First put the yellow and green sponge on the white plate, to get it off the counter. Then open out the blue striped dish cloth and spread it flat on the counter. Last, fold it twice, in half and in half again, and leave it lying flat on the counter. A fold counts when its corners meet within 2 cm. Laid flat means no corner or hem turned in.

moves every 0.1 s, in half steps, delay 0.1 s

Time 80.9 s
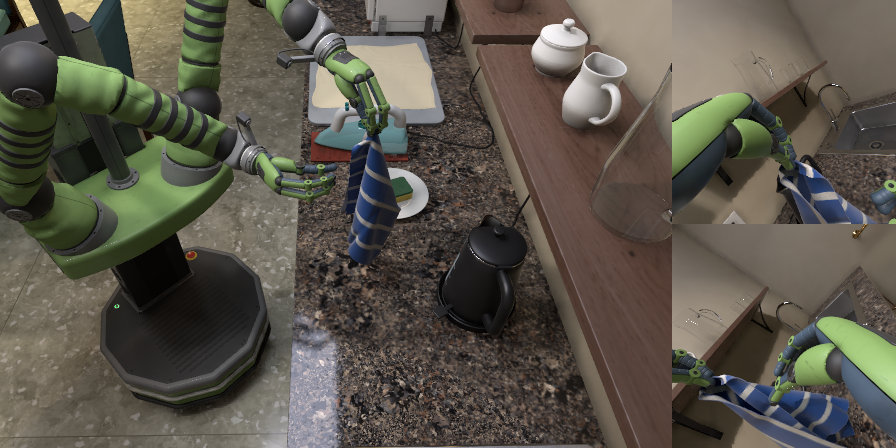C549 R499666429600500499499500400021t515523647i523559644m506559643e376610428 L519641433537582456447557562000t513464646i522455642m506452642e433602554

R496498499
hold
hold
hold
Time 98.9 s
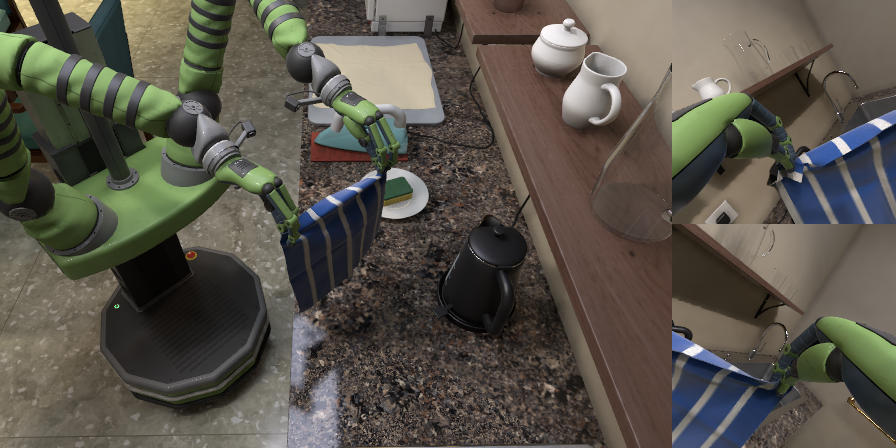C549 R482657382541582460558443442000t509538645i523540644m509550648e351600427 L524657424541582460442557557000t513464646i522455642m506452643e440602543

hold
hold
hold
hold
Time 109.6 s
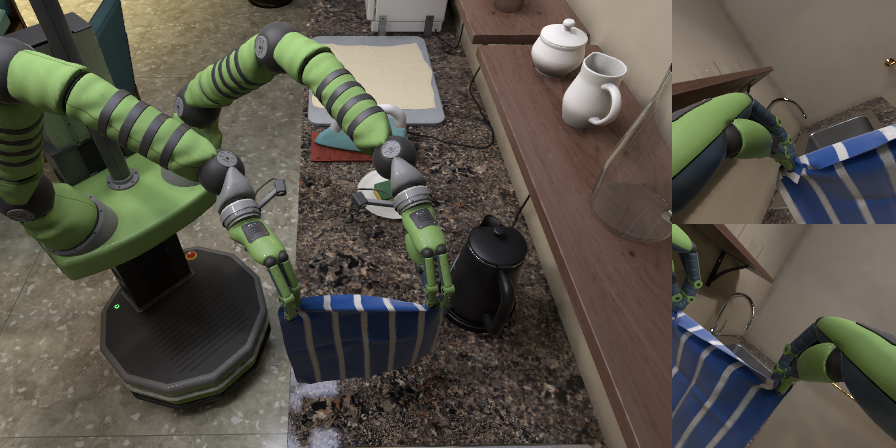C549 R483669353526582449537443427000t509538645i523540644m509551648e370607426 L542671357517582446474557578000t513464646i522455642m506452643e473631485

R502508478500508500500 L512510445500510497500
R502506481500506500500 L511510452498510499500
R501502486 L508506468
L506502484
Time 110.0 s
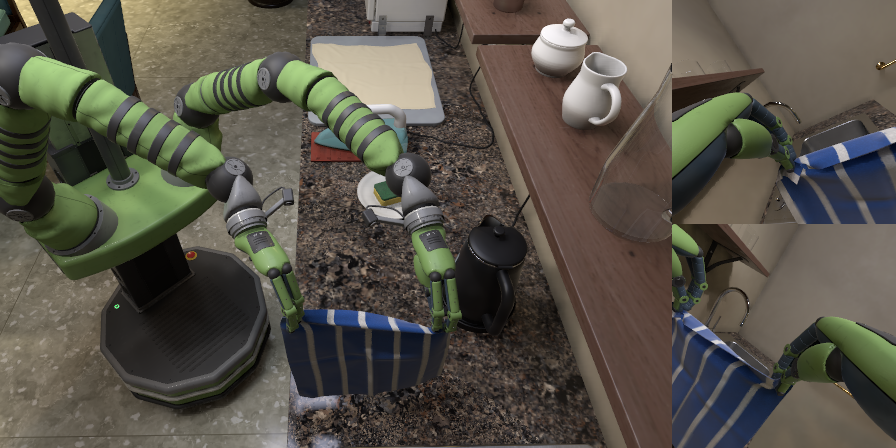C549 R484670349524582448533443425000t509539645i523540644m509551648e374609426 L543672347514582445480557579000t513464646i522455642m506452643e474642474

R496500499
hold
L502498501
hold
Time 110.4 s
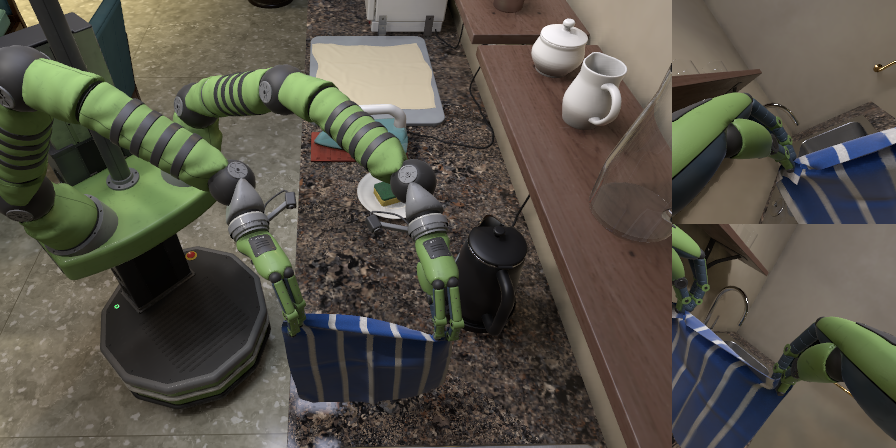C549 R485671348524582448533443425000t509539645i523540644m509551648e375609425 L544673345513582444481558579000t513464646i522455642m506452643e475645472

hold
hold
hold
hold
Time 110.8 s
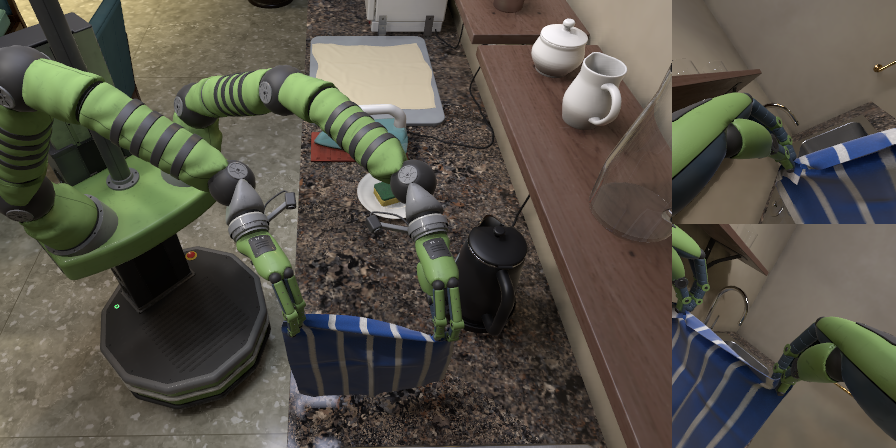C549 R485671348524582448533443425000t509539645i523540644m509551648e375609425 L544673345513582444481558579000t513464646i522455642m506452643e475645471

hold
hold
hold
hold
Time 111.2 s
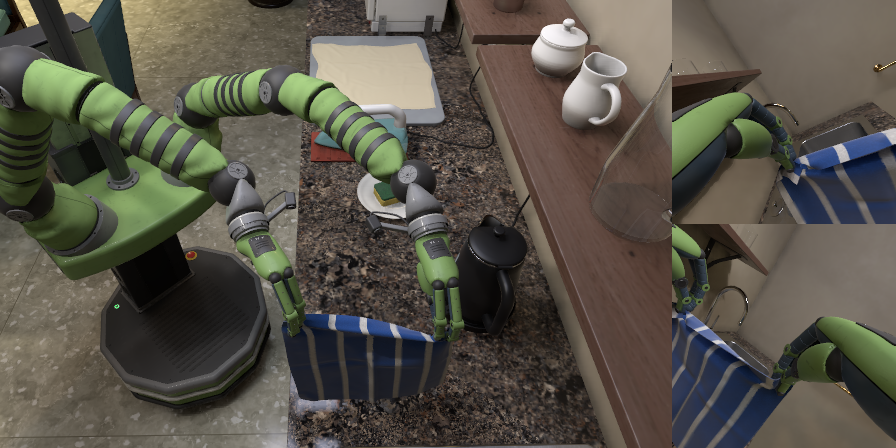C549 R485671348524582448533443425000t509539645i523540644m509551648e375609425 L544673345513582444481558579000t513464646i522455642m506452643e475645471

hold
hold
hold
hold
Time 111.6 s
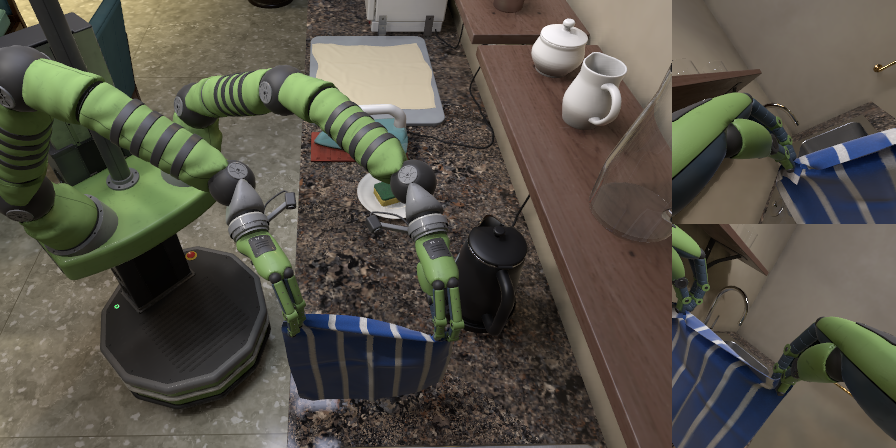C549 R485671348524582448533443425000t509539645i523540644m509551648e375609425 L544673345513582444481558579000t513464646i522455642m506452643e475645471

hold
hold
hold
hold
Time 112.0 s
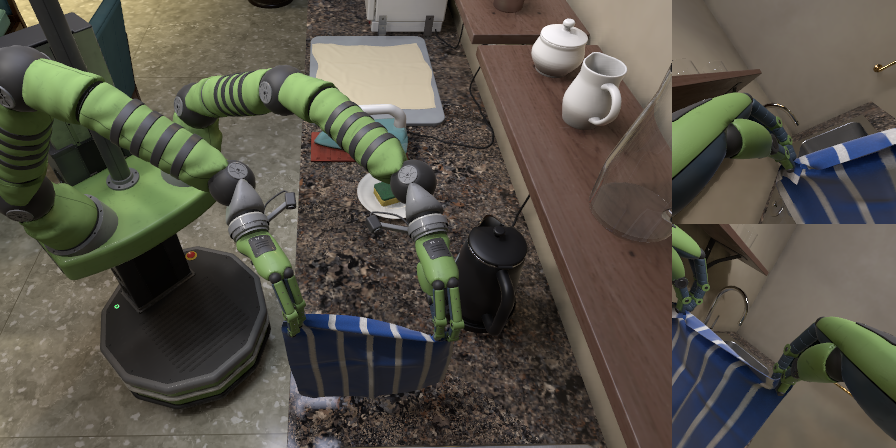C549 R485671348524582448533443425000t509539645i523540644m509551648e375609425 L544673345513582444481558579000t513464646i522455642m506452643e475645471

hold
hold
hold
hold
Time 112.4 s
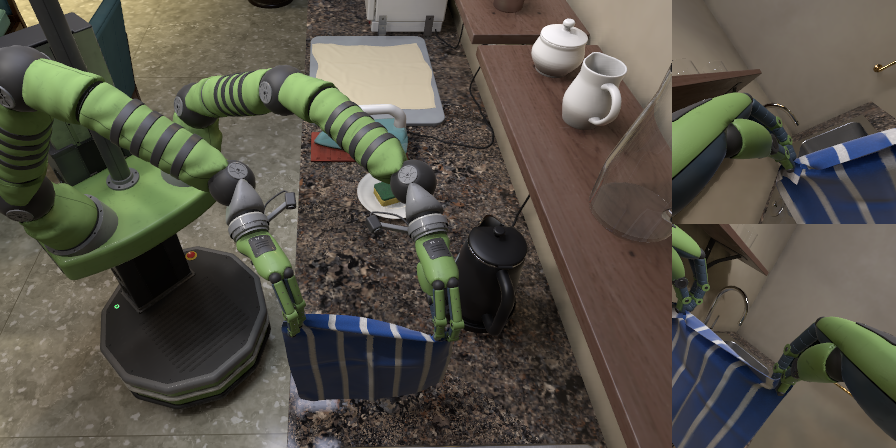C549 R485671348524582448533443425000t509539645i523540644m509551648e375609425 L544673345513582444481558579000t513464646i522455642m506452643e475645471

hold
R494502513 L501504514504502498500
R495510525 L502512525504504498500
R495516537 L504518537507506498500
R496522543 L504522542507508498500
R496524546497498500500 L505522548507508498500
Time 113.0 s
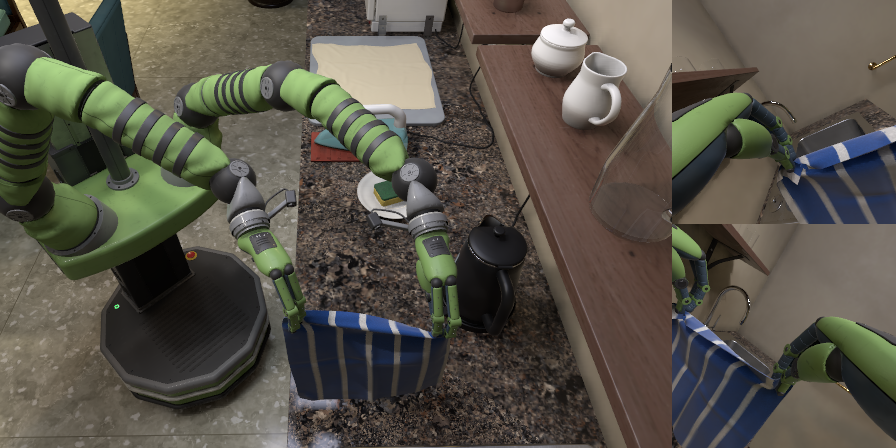C549 R485673352524582448533443425000t509539645i523540644m509551648e375609426 L544675348512583445483556581000t513464646i522455642m506452643e475644473

R495526547 L505526551510508498500
R495528550 L505526553510510498500
R494530555500498500500 L504528555510510498500
R494534557500498500500 L504530555510510498500
